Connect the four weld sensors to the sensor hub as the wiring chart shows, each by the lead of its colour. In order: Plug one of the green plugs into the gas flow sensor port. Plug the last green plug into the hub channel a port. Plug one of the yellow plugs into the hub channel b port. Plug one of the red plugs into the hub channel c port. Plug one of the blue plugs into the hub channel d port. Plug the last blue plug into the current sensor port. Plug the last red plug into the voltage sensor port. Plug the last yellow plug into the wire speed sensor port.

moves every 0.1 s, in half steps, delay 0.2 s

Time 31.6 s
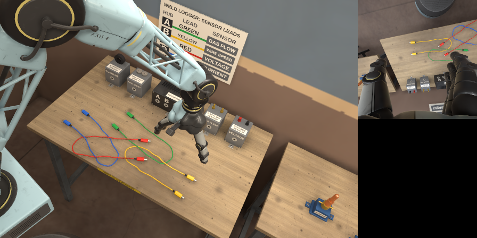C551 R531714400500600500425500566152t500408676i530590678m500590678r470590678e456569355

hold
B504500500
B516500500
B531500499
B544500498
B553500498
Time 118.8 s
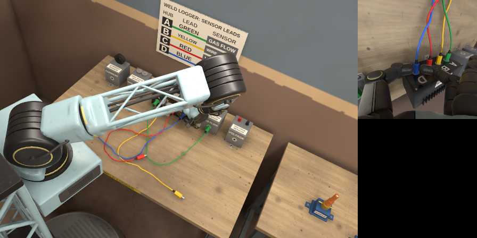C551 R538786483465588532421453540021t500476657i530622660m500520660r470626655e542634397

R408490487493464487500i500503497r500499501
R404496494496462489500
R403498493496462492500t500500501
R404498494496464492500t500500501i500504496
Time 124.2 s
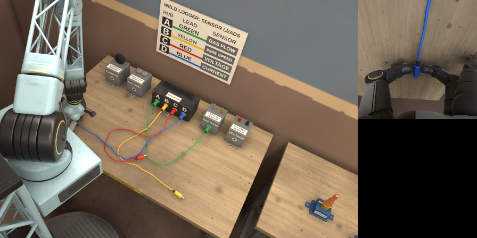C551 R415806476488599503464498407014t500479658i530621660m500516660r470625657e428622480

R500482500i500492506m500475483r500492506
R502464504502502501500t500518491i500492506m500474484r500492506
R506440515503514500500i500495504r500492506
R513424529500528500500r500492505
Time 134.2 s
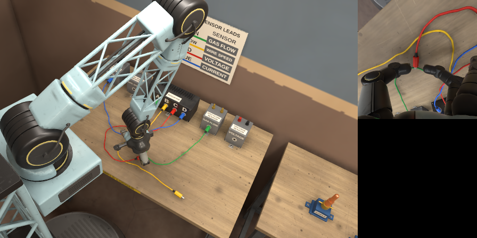C551 R494800437507599513453492588027t500474658i530625657m500524660r470625657e517621435

R500520500
hold
hold
hold
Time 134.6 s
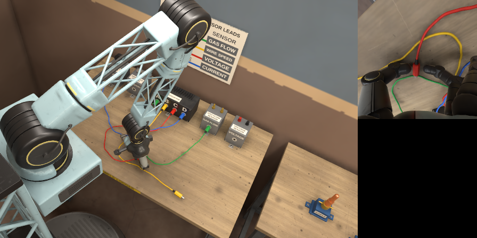C551 R494806437507599513453492588027t500474658i530625657m500524660r470625657e519626437

Rt500504500m500497500
Rt500505500m500495500
hold
Rt500504500m500495500
Rt500503500m500495500
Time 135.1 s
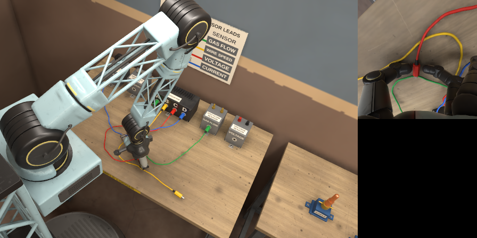C551 R494806437507599513453492588019t500477658i530625657m500520660r470625657e519626437

Rt500503500m500495500
Rt500503500m500495500
Rt500505497i500497503m500490495r500497503
Rt500512493i500493506m500480487r500493506
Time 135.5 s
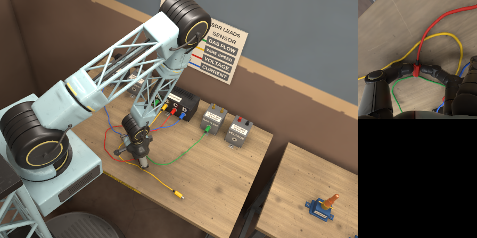C551 R494806437507599513453492588013t500480658i530625657m500516661r470625657e519626437

Rt500517488m500472479
R491496495t500516490i500492506m500474481r500493506
R476490488t500518490i500492506m500472481r500492506
R471468484500498500500t500517491i500492506r500492506
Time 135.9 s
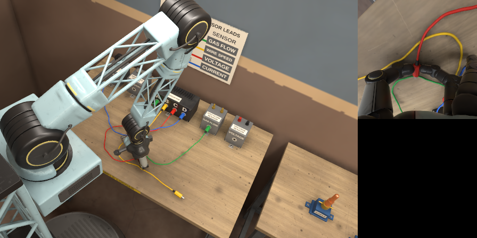C551 R493805436507599513453492588009t500482656i530618663m500514659r470618662e519626437

R483436486502496501500i500492505r500492506
R513418493504494501500i500492505r500492505e486406435
R552422503507492503500i500492505e502406399
R575442509509488508500i500492505r500497502e513426389
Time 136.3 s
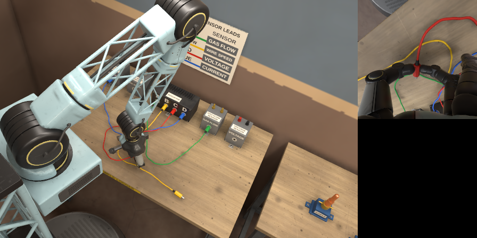C551 R491794434506599515451490587009t500482657i530608669m500514659r470610669e515614431

R582464513509488508500i500492505r500496502
R581476512509488508500
R582486513509486508500
R585494510509486508500i500499500r500497502
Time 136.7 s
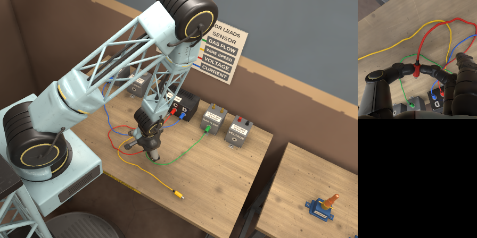C551 R506785436500598521444483581009t500482657i530599675m500514659r470603673e519603410

R584498511509488508500r500496502
R582498513511488506500
R584500511511488506500i500498501r500499500
R589502511511486509500i500497501r500499500e549552385
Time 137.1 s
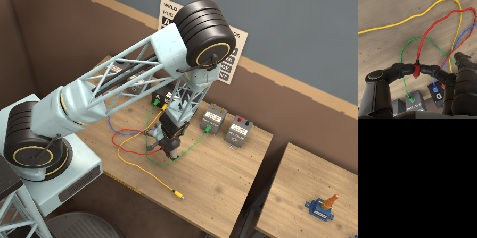C551 R524783439493596526438475574009t500482657i530598675m500514659r470599675e529606388

R600500514512486510500r500498501
R605500516512484510500
R607500515512484510500i500499500r500497501e538576415
R605500516511484512500e535578435
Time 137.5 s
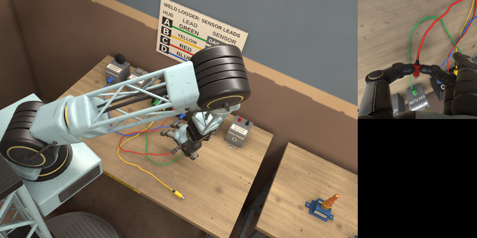C551 R544783441484593532432466565009t500482657i530595676m500514659r470597676e538618365

R605500516510484510500e533584450
R607502515510484510500e532588464
R605506516510484510500
R603510516510484510500
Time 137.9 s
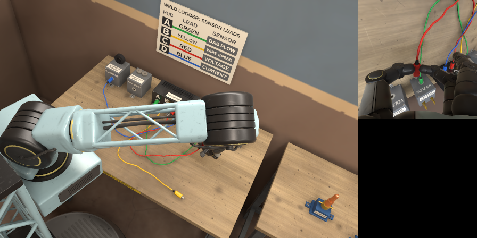C551 R570783444470589536427455552008t500482657i530594676m500513659r470595676e545636354

R600516517507486511500
R592530520505488509500
R578550527505490507500
R553556530503494503500
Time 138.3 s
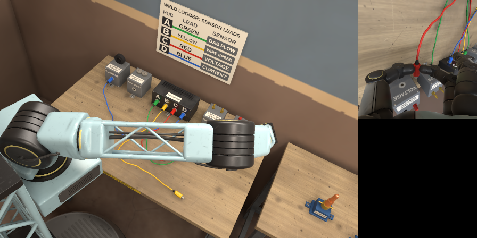C551 R588786448460584536426447542008t500482657i530594676m500513659r470595676e551657358

R529550528500498500500
R510530519
R501514508
hold
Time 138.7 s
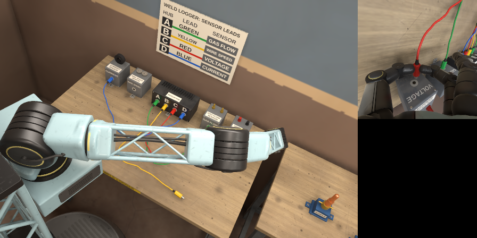C551 R596796453457583536426445539008t500482657i530594676m500513659r470595676e553672366

R500500500
Ri500502500r500502499
Ri500514493r500515492
Ri500518490r500518490
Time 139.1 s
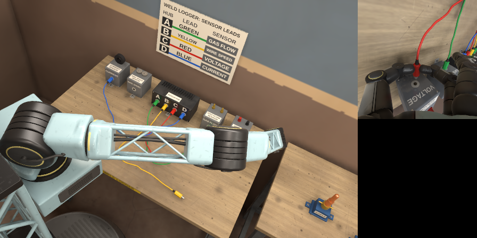C551 R596797453458583536426446539008t500482657i530595676m500513659r470595676e553672366

Ri500517489r500517489
Ri500517488r500516488
Ri500514489r500514489
Rr500509493
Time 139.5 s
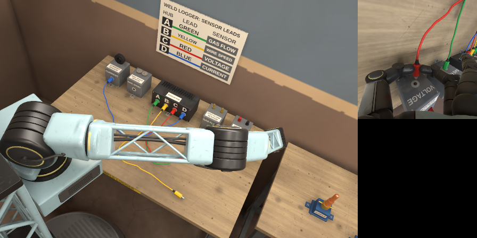C551 R596797453458583536426446540008t500482657i530614665m500513659r470614665e553672366

Ri500507494r500506495
Rr500503497
hold
hold
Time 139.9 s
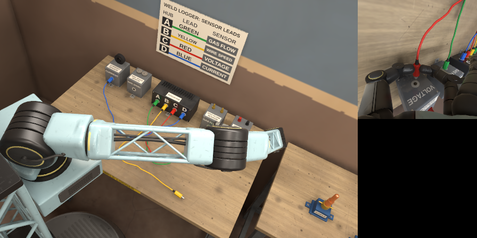C551 R596797453458583536426446540008t500482657i530625656m500513659r470625656e553672366

R500498500500498500500
R504496501499496502500
R507496503
R508496506496496502500
R505498507
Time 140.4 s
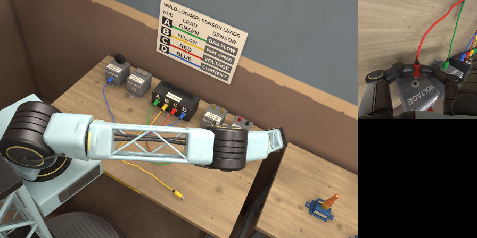C551 R596796453457583535426445539008t500482657i530626656m500513659r470626655e553673368

R505498509
R505500509
R505500509
R505500509
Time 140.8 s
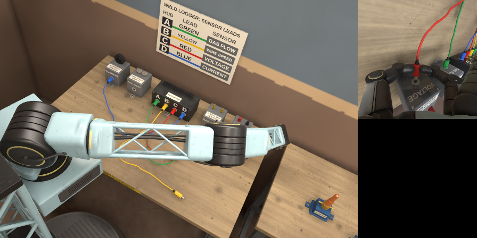C551 R598796455456583533425445538008t500482657i530626656m500513659r470626655e553674371

R505498509
R505498509
R504500511
R504500511
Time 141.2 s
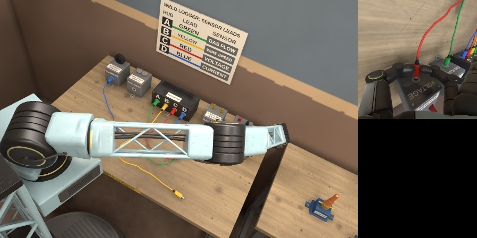C551 R599796457456583533425445538008t500482657i530626656m500513659r470626655e553675373

R504500508
R505498509
R506498512
R507498513
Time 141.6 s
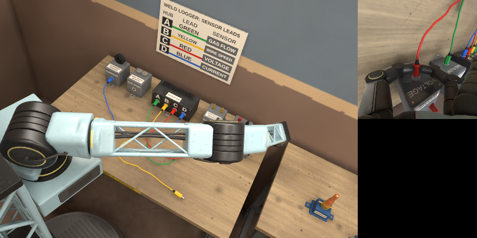C551 R600796458456583533425445538008t500482657i530626656m500513659r470626655e553677375

R507498513
R509498515
R509500518
R509500518
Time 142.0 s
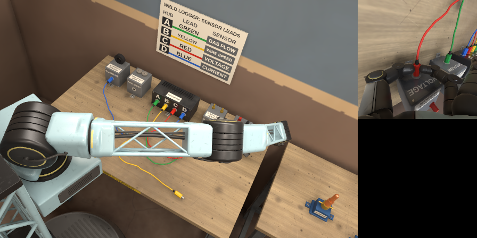C551 R600796459456583533426445539008t500482657i530626656m500514659r470626655e553678377

R500500500500500500500
hold
hold
hold
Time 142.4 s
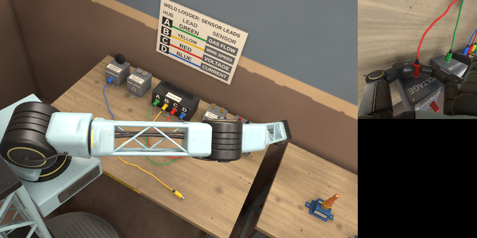C551 R601796460456583533426445538008t500482657i530626656m500514659r470626655e553678377

R499500504
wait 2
R499498502
hold
R498498499
R497500497
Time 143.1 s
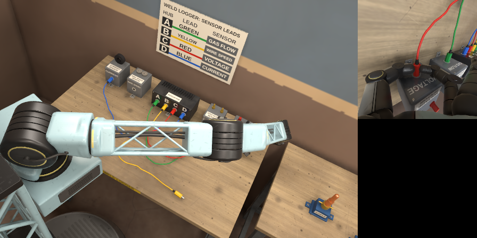C551 R601796460456583533426445539008t500482657i530626656m500514659r470626655e553678377

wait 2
R497498497t500512493m500480487
Rt500504498m500493497
R500498497t500499500m500500501
R500496497m500501500
R505486491t500499500
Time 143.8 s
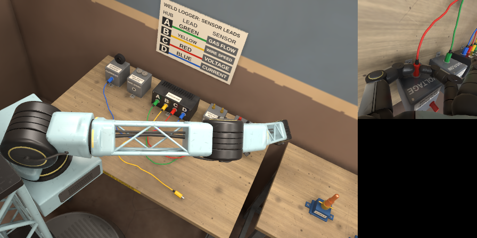C551 R601795460456583533426445538010t500481658i530626656m500514660r470626655e553677377

R507474482500500497500t500499499m500501499
R500456462498502490500t500497499m500503499e499436450
R489446444493504484500t500494500i500499501m500508500r500499501e494402431
R471454440490516484500t500494500m500509500
